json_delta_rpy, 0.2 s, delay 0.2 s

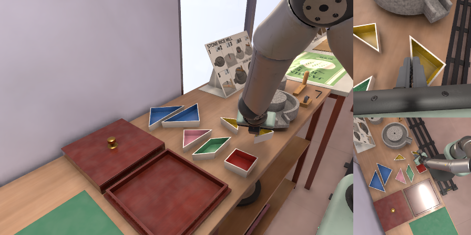R 412 -130 95, 17 -66 -73, -94 -32 7, 2. Base. Camera 152 530 554, 60 -60 -52, -73 -69 -5

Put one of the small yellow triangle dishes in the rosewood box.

{"arm": {"position": {"x": 17.5, "y": 42.3, "z": 1.2}, "rotation": {"roll": -0.1, "pitch": -0.1, "yaw": -2.2}, "grip": 0.00}}
